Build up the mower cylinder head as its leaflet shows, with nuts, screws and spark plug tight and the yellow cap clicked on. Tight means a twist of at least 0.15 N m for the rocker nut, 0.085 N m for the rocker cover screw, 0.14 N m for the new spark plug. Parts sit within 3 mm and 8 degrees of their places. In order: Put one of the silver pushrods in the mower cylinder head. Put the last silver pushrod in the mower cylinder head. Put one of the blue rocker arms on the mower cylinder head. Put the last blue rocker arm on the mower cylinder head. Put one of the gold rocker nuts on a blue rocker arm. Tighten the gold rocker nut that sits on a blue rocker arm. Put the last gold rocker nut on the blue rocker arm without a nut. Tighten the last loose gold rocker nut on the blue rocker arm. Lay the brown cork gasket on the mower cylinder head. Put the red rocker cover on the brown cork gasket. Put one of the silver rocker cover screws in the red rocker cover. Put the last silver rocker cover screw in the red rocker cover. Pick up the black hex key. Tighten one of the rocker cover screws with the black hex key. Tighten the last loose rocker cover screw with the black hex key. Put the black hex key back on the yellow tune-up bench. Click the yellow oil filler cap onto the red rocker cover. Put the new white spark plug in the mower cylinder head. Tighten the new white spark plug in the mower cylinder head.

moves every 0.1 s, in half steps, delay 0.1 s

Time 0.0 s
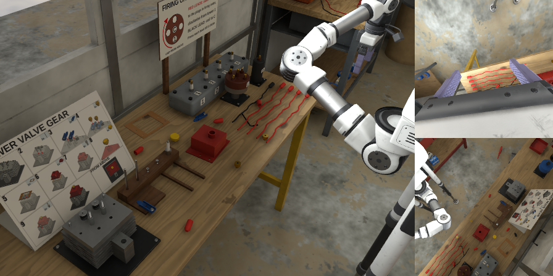C540 R648663547500600500440500420110e577641505

hold
B502502502
B507507506
B515514512
B522521519
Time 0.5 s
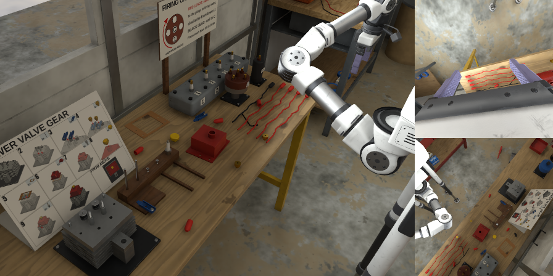C540 R641663546500600500442500419110e571641503

B528527525
B533532529
B537536533
B540539536
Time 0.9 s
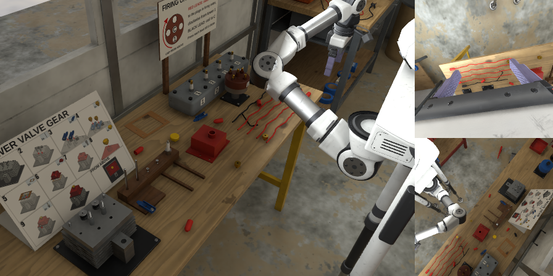C540 R605663538500600500450500413110e544641490

B541541537
B542542538
B541541537
B540539535
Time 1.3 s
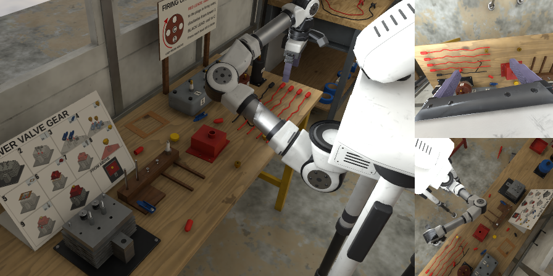C540 R570663526500600500459500409110e510641470

B537536533
B532531529
B527526524
B521520519
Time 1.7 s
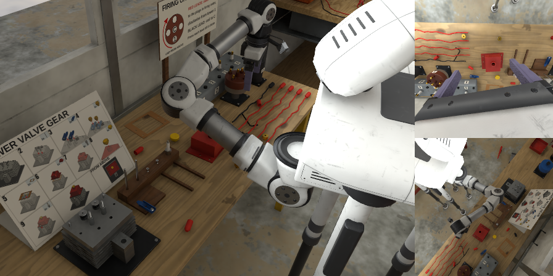C540 R538663511500600500468501405110e485641451

B514514513
B507507507
hold
hold
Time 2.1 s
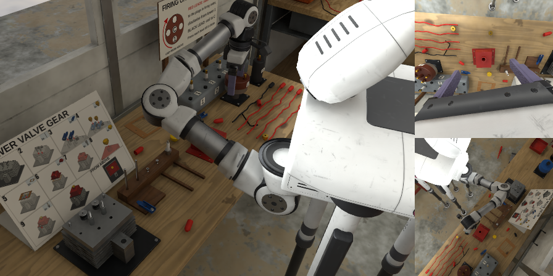C540 R532663508500600501470501405110e479641445

hold
hold
R498500498500498500460
R492502496500492500460e497492486
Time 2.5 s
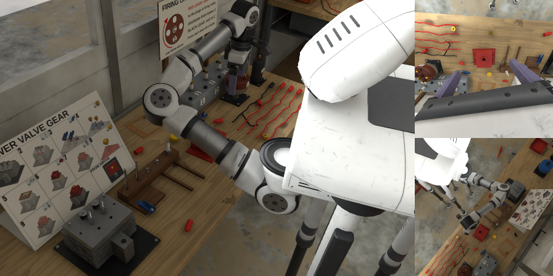C540 R533663508500600500470500405110e479641445

R485508489500484500460e492482469
R465514478500470500500e485476445
R450520469500454500500e478486431
R438524460500440500460
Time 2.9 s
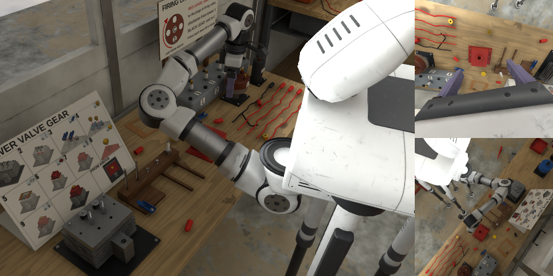C540 R526666503500600500492500400083e476637435

R433528456500434498460
R429528455500430500460
R429528453500430500460
R429528451500430500462
